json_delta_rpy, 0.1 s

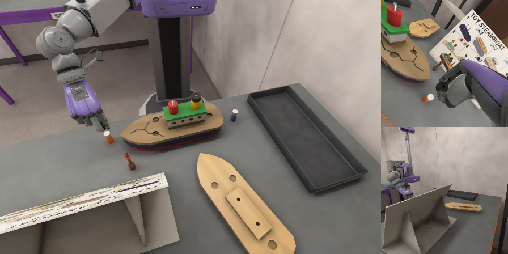R 690 -272 115, 0 1 -100, 93 36 0, 20, tips 14 30 121, 24 64 123, 6 66 123, -8 28 65, -17 31 57. Base. Camera 1102 -80 574, -61 11 -79, 17 99 1

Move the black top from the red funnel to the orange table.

{"arm": {"position": {"x": 0.7, "y": -19.6, "z": -14.0}, "rotation": {"roll": 0.0, "pitch": 0.1, "yaw": -2.7}, "grip": 0.06}}
